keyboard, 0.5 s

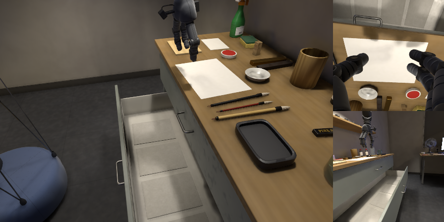R 71 306 754, 13 99 5, -29 -1 96, 80, tips 0 -52 177, 15 50 178, -15 50 178. Camera 890, -1 61 79, 100 2 0

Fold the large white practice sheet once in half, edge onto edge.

> a1 w3
